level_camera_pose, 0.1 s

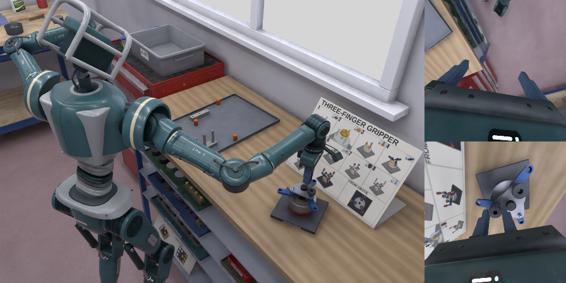R 318 887 984, 0 100 0, -51 0 -86, 27. L -494 750 1478, 0 100 0, -100 0 3, 110. Base. Camera 1023, -1 60 80, 100 1 0
R580722496500600500449500414027 L377687619500600500400500503110 B500500500

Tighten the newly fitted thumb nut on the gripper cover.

R580722496500600500416500446017
